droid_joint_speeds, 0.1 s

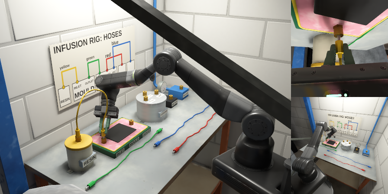R joints -29 69 36 43 90 -113, 593 410 92, -50 50 -71, -71 -70 0, 17. Torso joints 483. Base. Camera -465 939 782, 74 -54 -40, -60 -80 -1

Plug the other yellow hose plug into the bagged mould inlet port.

[0.00, 0.06, -0.02, 0.00, -0.02, -0.03, 1.00, 0.000, 0.000, 0.000, 0.00]
